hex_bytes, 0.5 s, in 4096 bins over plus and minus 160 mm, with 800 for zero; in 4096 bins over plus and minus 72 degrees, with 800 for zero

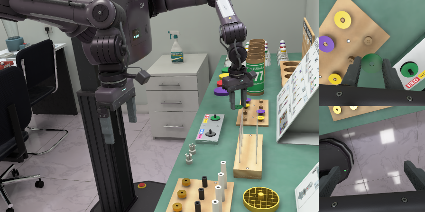R -139 384 800, 0 100 0, -40 0 -92, 110. L 251 552 1254, 0 100 0, -94 0 -34, 35. Camera 618, -4 38 92, 99 11 0

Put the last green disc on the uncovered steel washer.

802805803800800800000A3CD177DE8017FD800C26
